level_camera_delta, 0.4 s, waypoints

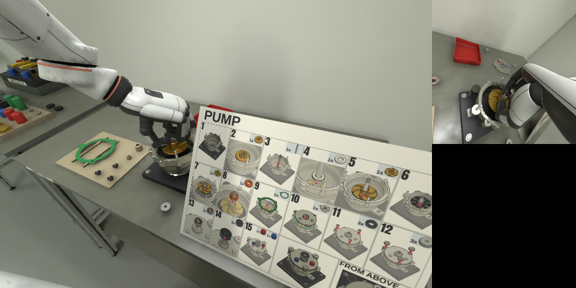R -130 345 433, 5 100 2, 93 -6 36, 4, tips 26 47 155, 26 82 158, 9 64 89, -14 61 79, -31 59 72. Camera 1321, -3 63 78, 100 5 0

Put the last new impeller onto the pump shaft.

R500500501500500500498t500499500i500500500m500500500r500500500l501500500
